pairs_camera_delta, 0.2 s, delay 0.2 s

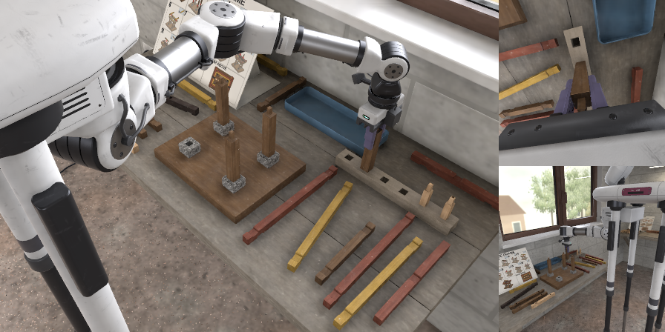R 297 -61 1175, 1 70 72, 72 -50 48, 24. Base. Camera 925, -1 -70 -72

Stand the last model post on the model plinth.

position x=+0 y=-5 z=-6 grip=-24 | base forward=+0 left=+0 turn_left=+0.0
